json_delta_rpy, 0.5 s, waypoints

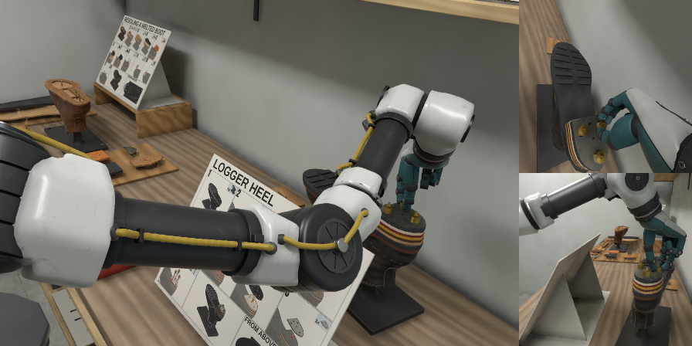R 522 -626 237, -1 0 -100, 100 -10 -1, 11, tips 14 34 124, 24 59 125, 7 59 124, -10 40 63, -21 39 57. Base. Camera -270 -427 658, 89 9 -44, 12 -99 4

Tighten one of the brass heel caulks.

{"arm": {"position": {"x": 0.8, "y": 1.6, "z": 0.2}, "rotation": {"roll": -0.1, "pitch": -0.3, "yaw": -55.4}, "grip": 0.00, "thumb": {"thumb_x": 2.6, "thumb_y": 12.2, "thumb_z": -3.0}, "index": {"index_x": -1.0, "index_y": -6.0, "index_z": -2.0}, "middle": {"middle_x": -0.7, "middle_y": -5.9, "middle_z": -1.5}, "ring": {"ring_x": 0.1, "ring_y": 0.0, "ring_z": -4.9}, "little": {"little_x": 0.1, "little_y": 0.8, "little_z": -3.9}}, "base": {"forward": -0.1, "left": -0.1, "turn_left": 0.0}}
